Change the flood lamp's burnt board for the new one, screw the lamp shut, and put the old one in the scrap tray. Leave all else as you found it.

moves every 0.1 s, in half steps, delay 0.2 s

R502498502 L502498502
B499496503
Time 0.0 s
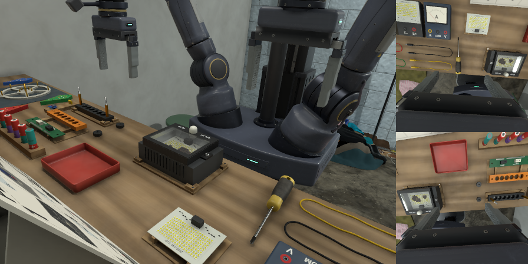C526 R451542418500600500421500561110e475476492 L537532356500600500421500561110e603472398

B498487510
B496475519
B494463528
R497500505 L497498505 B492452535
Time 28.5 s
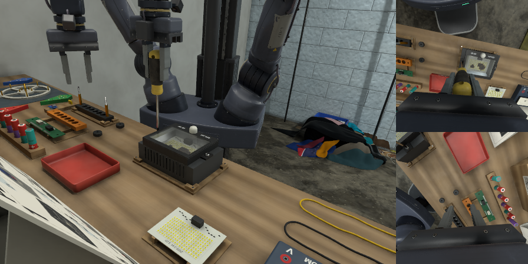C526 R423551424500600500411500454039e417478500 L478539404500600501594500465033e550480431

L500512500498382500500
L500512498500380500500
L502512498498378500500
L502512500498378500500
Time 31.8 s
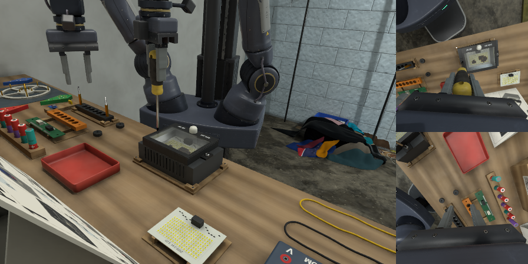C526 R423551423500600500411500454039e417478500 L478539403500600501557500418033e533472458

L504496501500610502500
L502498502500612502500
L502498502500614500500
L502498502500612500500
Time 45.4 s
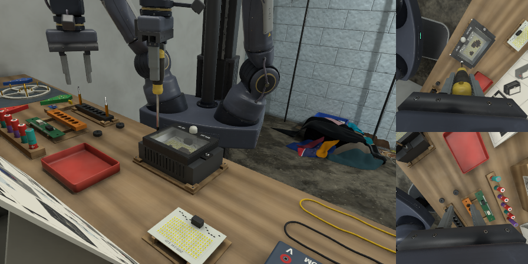C526 R423551424500600500411500454039e417478500 L478539403500600500506500400033e534471457

L501506504500442500500
L503506503500462500500e483502514
L502506502500480500500
hold
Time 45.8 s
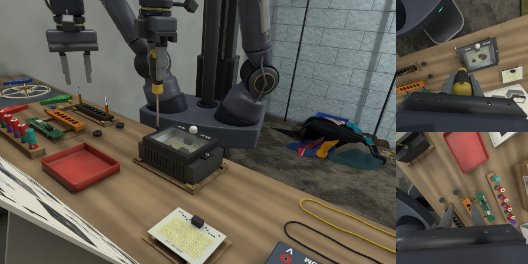C526 R423551424500600500411500454039e417478500 L478539403500600500556500417033e531472460

hold
hold
L502496502
L502488502500506500500
L502486502500546500500
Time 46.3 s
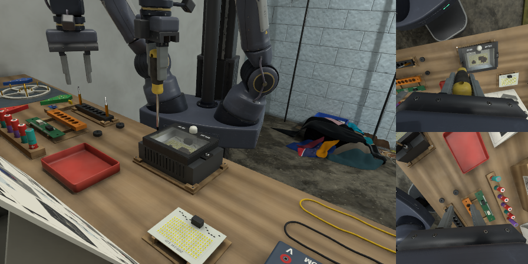C526 R423551424500600500411500454039e417478500 L478539403500600500560500420033e530472461

L504492501500588500500
L504496501500610500500
L502498502500614500500
L502498502500612500500
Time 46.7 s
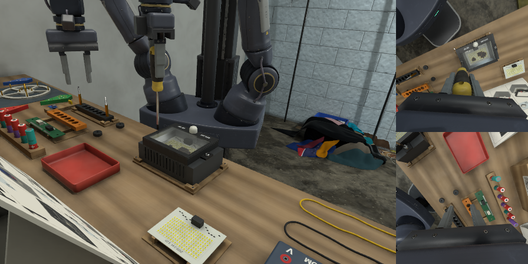C526 R423551424500600500411500454039e417478500 L478537403500600500521500402033e534471458

L502498502500616500500
L502498502502614500500
L502498500502616500500
L502498500500614502500
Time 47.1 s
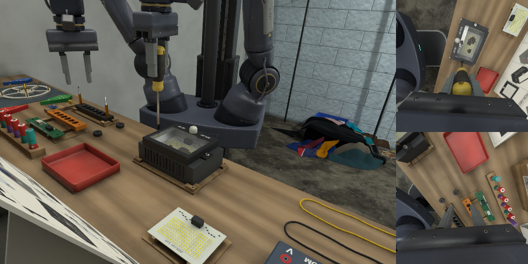C526 R423551424500600500411500454039e417478500 L478537403501600500441500419033e538472453

L502498500500614502500
L502498502500616500500
L502498500500614500500
L502500500500612500500
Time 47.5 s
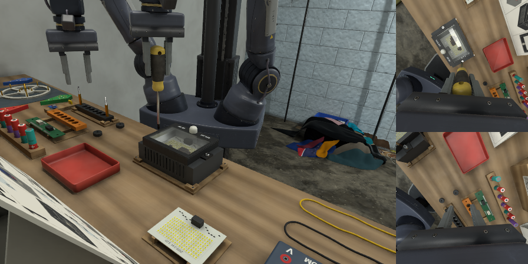C526 R423551424500600500411500454039e417478500 L478537402500600500400500490033e541472449

L500500502500616500500
L500498502500614500500
L500498502500614500500
L500498502500616500500
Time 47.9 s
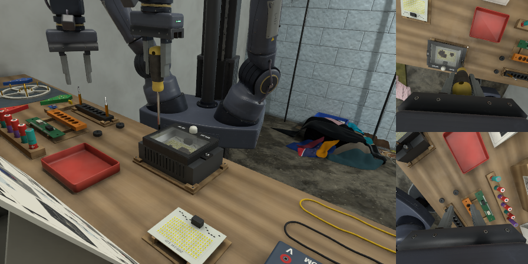C526 R423551424500600500411500454039e417478500 L477537403500600500426500568033e543473445

L500498502500614500500
L502498502500614500500
L502500502500614500500
L503500503500616502500
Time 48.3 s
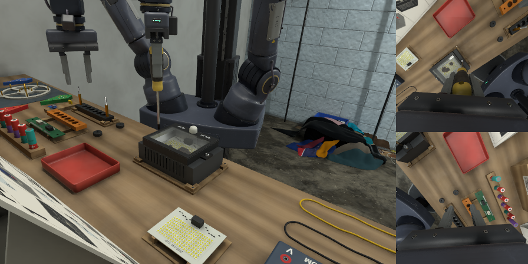C526 R423551424500600500411500454039e417478500 L477537403500600500501500600033e546475441

L501498504500616502500e508504488
L501498504500614500500
L500498502498616500500
L502500502500616500500
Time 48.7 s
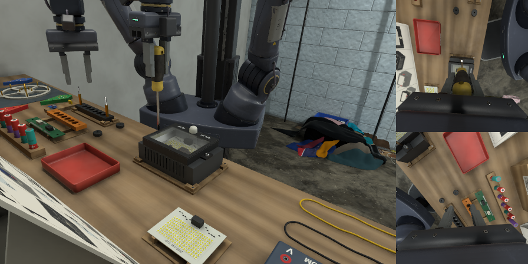C526 R423551424500600500411500454039e417478500 L478537404499600500575500566033e547476439

L502498502500612500500
L502498502500616500500
L502498502500616502500
L503498503500612500500
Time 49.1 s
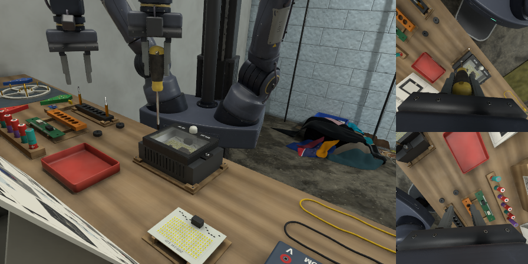C526 R423551424500600500411500454039e417478500 L478537404500600500599500486033e549478435

L505500503500606500500
L502502502500578500500
L502504502500548502500
L502508502500520500500
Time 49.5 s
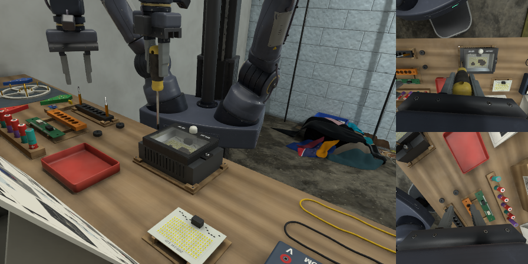C526 R423551424500600500411500454039e417478500 L478537404500600500560500420033e551480431

L502514502500498500500
L500512500500452500500
L502510502502408500500
L500508502502384500500
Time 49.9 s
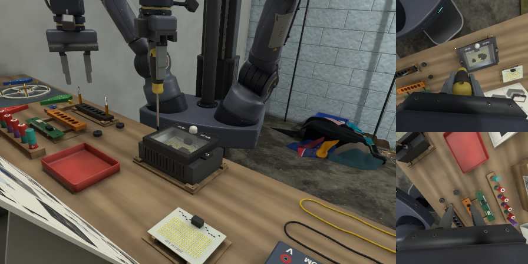C526 R423551424500600500411500454039e417478500 L478539403500600500553500415033e551480431

L500508502500382500500
L500508502500380500500
L500508500500380500500
L502508500500380500500
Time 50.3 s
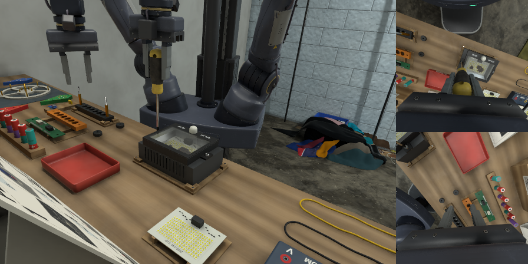C526 R423551424500600500411500454039e417478500 L478539404499600500598501480033e550477435

L502508500500378500500
L502508500500378498500
L502508500500378498500
L504508499500380498500
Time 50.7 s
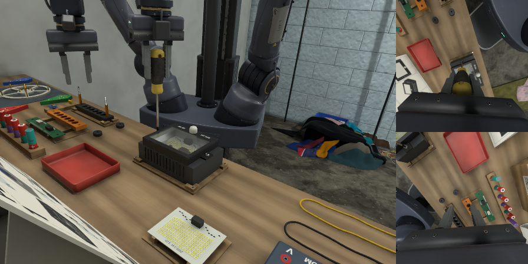C526 R423551424500600500411500454039e417478500 L477539404499600500578501562033e547476439

L504508499500382498500
L504508499500380498500
L504508501500378498500
L506508501500380498500e485492524
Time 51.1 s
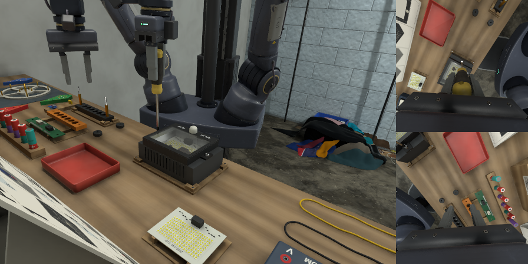C526 R423551424500600500411500454039e417478500 L477539403499600500503500600033e545474442

L506508501500378498500
L506510501502378498500
L505510503502380498500
L505510503502380498500
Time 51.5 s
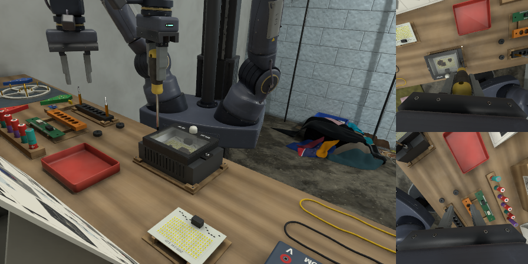C526 R423551424500600500411500454039e417478500 L477539403499600499426500567033e543473447

L505510503502378498500
L505510503502380498500
L505510505502382498500
L503510505502380498500
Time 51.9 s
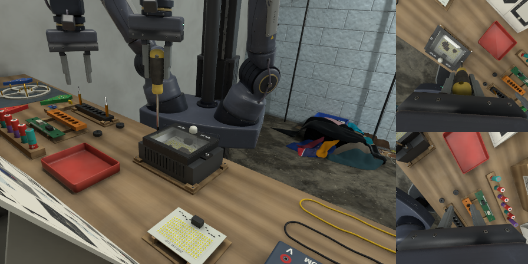C526 R423551424500600500411500454039e417478500 L478539402499600499401499486033e540472451

L503510505502380498500
L503510503502378500500
L503510503502380500500
L503510503502378500500
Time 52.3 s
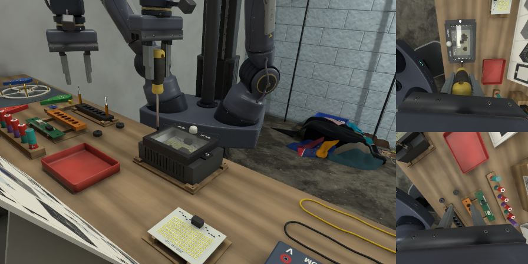C526 R423551424500600500411500454039e417478500 L478539403500600499446499416033e537471455

L501510504502380500500
L501510504502400500500e472504522
L501510504502420500500
L501508504500442500500
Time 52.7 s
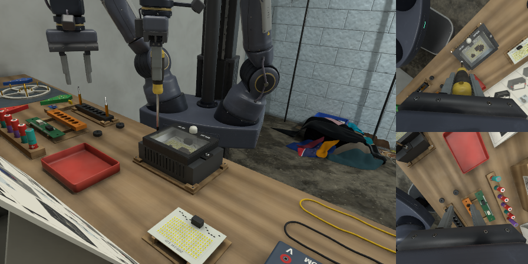C526 R423551424500600500411500454039e417478500 L478539403500600500528500404033e532471459

L503508503500462500500e483502514
L502508502502480500500
hold
hold
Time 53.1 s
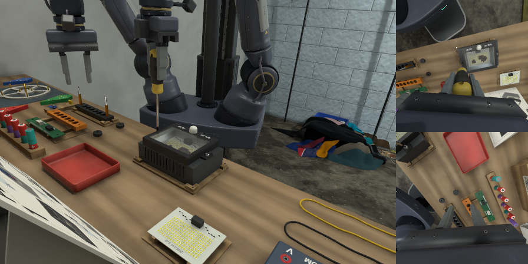C526 R423551424500600500411500454039e417478500 L478539403500600500560500420033e529472462

L503508503500498500500
hold
hold
L502498502
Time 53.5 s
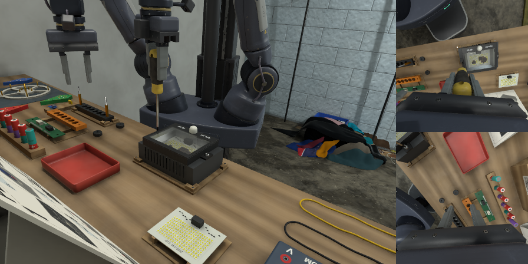C526 R423551424500600500411500454039e417478500 L478539403500600500561500421033e529472462

L502488502500506500500
L503484503500546500500
L503488503500588500500
L502496500500608500500
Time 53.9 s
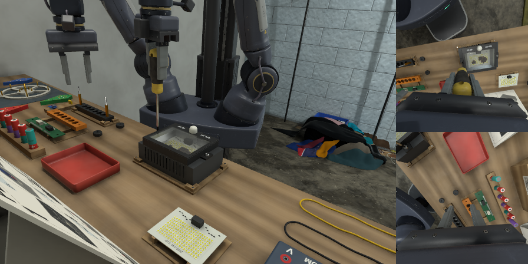C526 R423551424500600500411500454039e417478500 L478538403500600500557500418033e530472462

L502498500500616500500
L504498501500616500500
L504498501500616502500
L502498502500612502500
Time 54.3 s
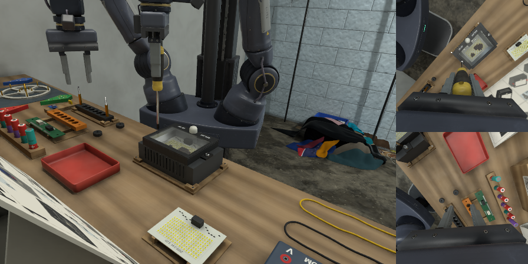C526 R423551424500600500411500454039e417478500 L478537403501600500481500402033e535471457

L502498500500616500500
L502498500500614500500
L502498500500616500500
L502500502500614500500
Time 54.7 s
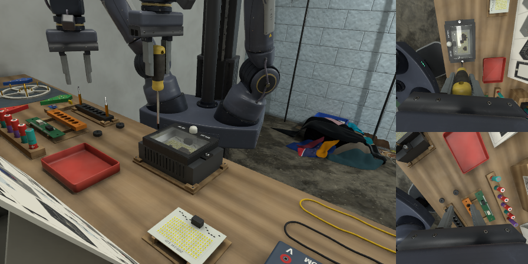C526 R423551424500600500411500454039e417478500 L478537403500600500414500449033e539472452

L500500502500612500500
L502500500500616500500
L502498500500614500500
L500498502500612500500
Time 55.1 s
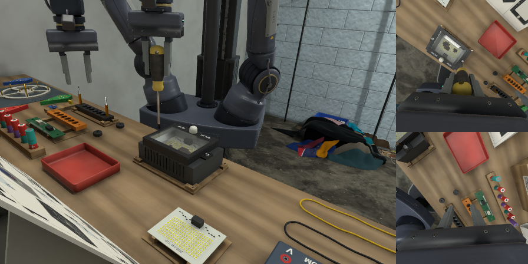C526 R423551424500600500411500454039e417478500 L478537403500600500405500530033e542473448

L500498502500616500500
L500498502500616500500
L500498502500614500500
L500500502500614500500e506504489
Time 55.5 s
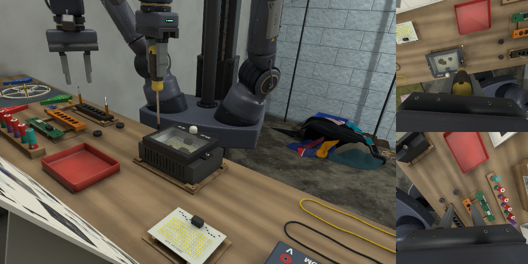C526 R423551424500600500411500454039e417478500 L477537403500600500459500591033e544474444

L501500504500614500500
L503500503500614500500
L502498502500616500500
L502498502500614502500
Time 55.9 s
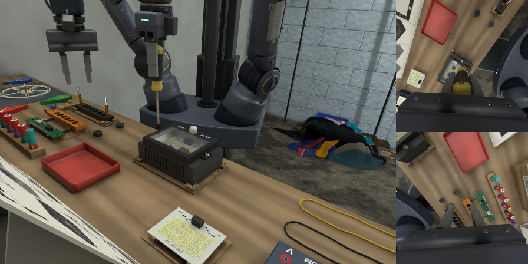C526 R423551424500600500411500454039e417478500 L477537403500600500541500591033e546475441

L501498504500612502500
L503498503500614500500
L502498502500616500500
L502498502500614500500
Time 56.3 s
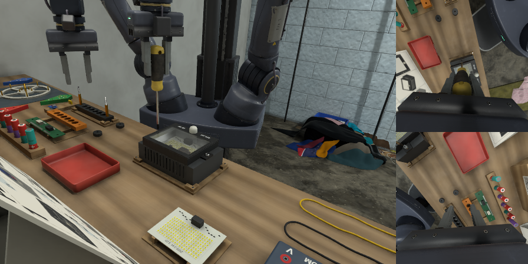C526 R423551424500600500411500454039e417478500 L478537404500600500595500530033e548476438

L502498502500612502500
L502498502500614502500
L502500502500608500500
L502502502498580500500
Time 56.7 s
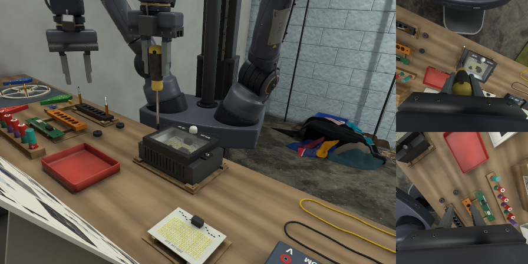C526 R423551424500600500411500454039e417478500 L478537404500600501586501449033e550478434

L502504502500546500500
L503510503500520500500
L502518502500498500500
L502514502500452500500
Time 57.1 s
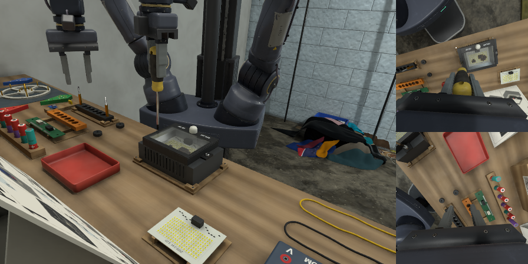C526 R423551424500600500411500454039e417478500 L478538403500600501550500413033e551479431

L500510502500408500500
L500510502502384500500
L500510500502380500500
L500510500500380500500
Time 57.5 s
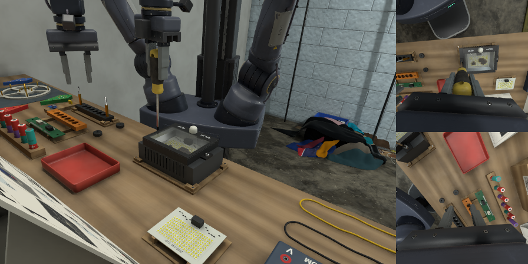C526 R423551424500600500411500454039e417478500 L478539404500600500582500442033e550478434

L500510500500380500500
L502510500500380500500
L502510500500380500500
L502510500500380500500e485490524
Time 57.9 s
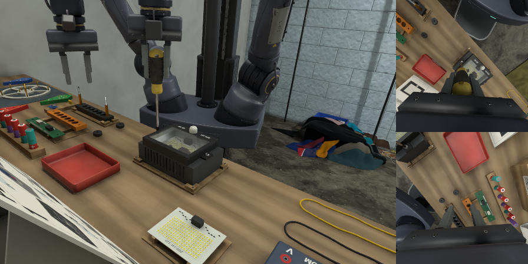C526 R423551424500600500411500454039e417478500 L477539404499600500597501525033e548476438

L502510500500380498500
L504510499500380498500
L504510499500382498500
L504510501500382498500
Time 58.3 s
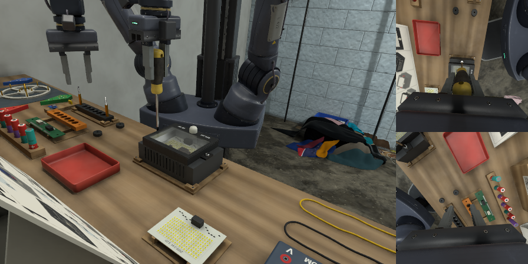C526 R423551424500600500411500454039e417478500 L477539403499600500542500591033e545474442

L504510501500380498500
L504510501500382498500
L504510501500380498500
L504510501500378498500
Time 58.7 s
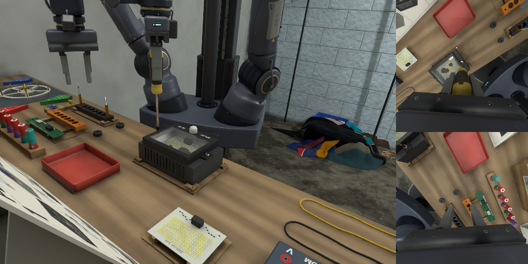C526 R423551424500600500411500454039e417478500 L477539403499600500459500591033e543473446

L506510501502378500500
L507510503502380500500
L505510503502380498500
L503510503502380498500
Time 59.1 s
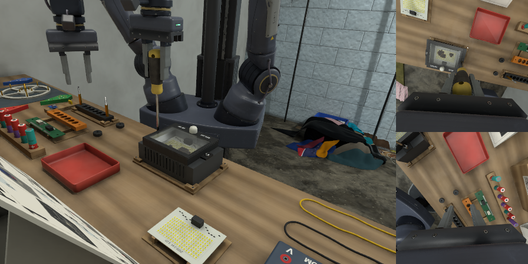C526 R423551424500600500411500454039e417478500 L477539402499600500404499527033e541472450

L503510503502378498500
L505510505502378500500
L503510505502378500500
L503510505502378500500e473500526
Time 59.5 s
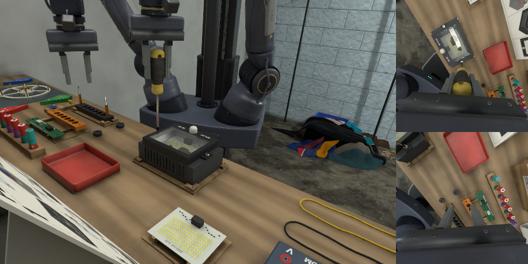C526 R423551424500600500411500454039e417478500 L478539402500600500417500445033e538472453

L501510504502380500500
L501510504502380500500
L501510504502382500500
L501510504502400500500
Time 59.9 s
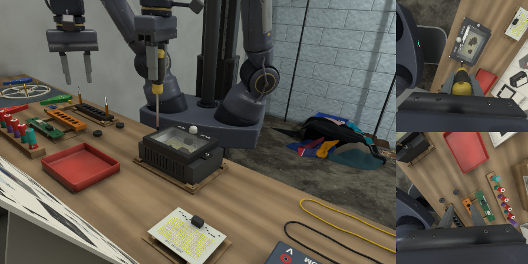C526 R423551424500600500411500454039e417478500 L478539403500600500489500401033e533472459

L501510504500420500500
L503510503500442500500
L502510502500460500500e481504514
L502510502502480500500e482504510
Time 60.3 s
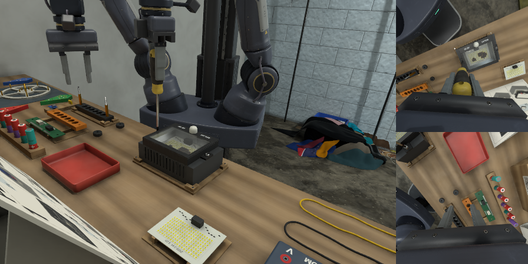C526 R423551424500600500411500454039e417478500 L478539403500600500553500415033e529472462

hold
hold
L503510503500498500500
hold
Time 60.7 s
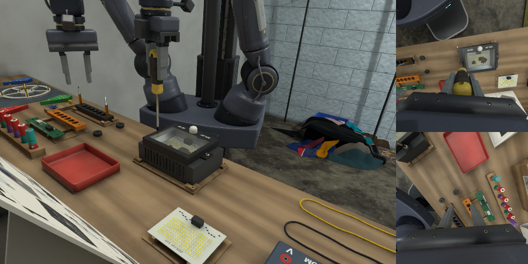C526 R423551424500600500411500454039e417478500 L478539403500600500563500422033e527472463

hold
L502498502
L502486502500506500500
L503484503500546500500
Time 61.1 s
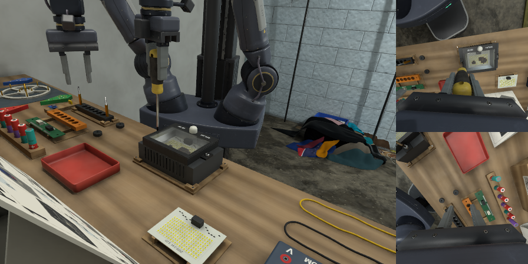C526 R423551424500600500411500454039e417478500 L478539403500600500563500423033e527472464

L505490503500590500500
L504496499500608500500
L502498500500612500500
L502498502500614500500
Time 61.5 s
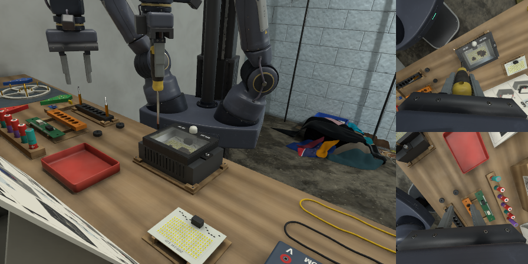C526 R423551424500600500411500454039e417478500 L478537403500600500515500401033e531472460

L502498502500614502500
L502498502500614502500
L504498499500612500500
L502498500500614500500
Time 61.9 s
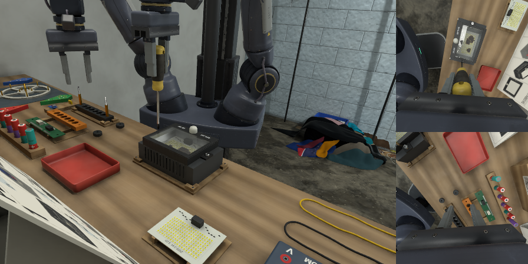C526 R423551424500600500411500454039e417478500 L478537403500600500436500424033e536471456

L502498500500616500500
L502498500500614500500
L502500502500612500500
L500500502500614500500
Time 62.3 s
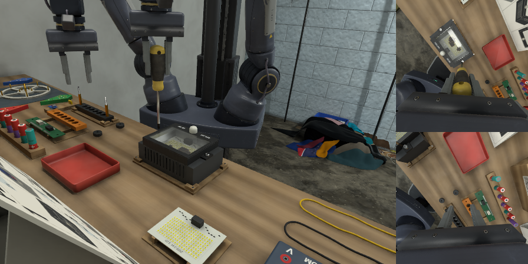C526 R423551424500600500411500454039e417478500 L478537402500600500400500497033e539472451

L500498502500614500500
L500498500500616500500
L502500500500614500500
L502500502500612500500
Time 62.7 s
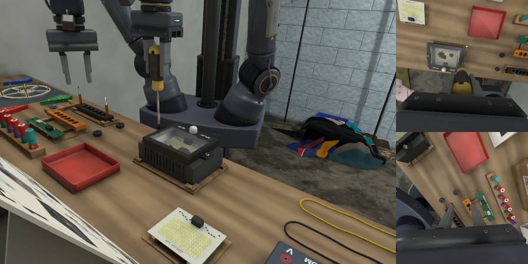C526 R423551424500600500411500454039e417478500 L477537403500600500432500573033e542473447

L501498504500612500500e506504489
L501498504500612500500
L500498502500614500500
L502498502500616500500
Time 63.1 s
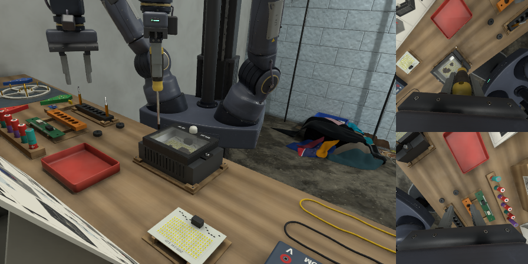C526 R423551424500600500411500454039e417478500 L477537403500600500507500600033e544474444

L500498502500616502500
L503500503500616502500
L503500503500614500500
L502498502500612500500
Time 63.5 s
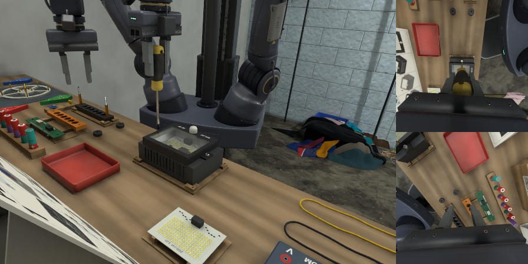C526 R423551424500600500411500454039e417478500 L478537403499600500580500559033e547475440

L502498502500614500500
L503498503500616500500
L503498503498614500500
L502498502500612502500
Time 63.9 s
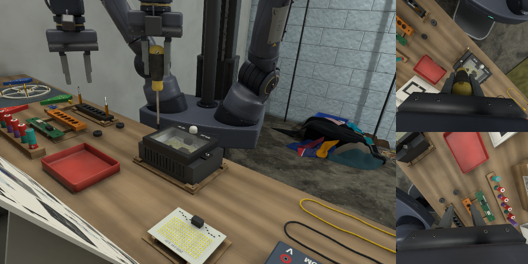C526 R423551424500600500411500454039e417478500 L478537404500600501598500479033e549477436

L502500502500608502500
L502500502500578500500
L502504502500546500500
L502510502500518500500
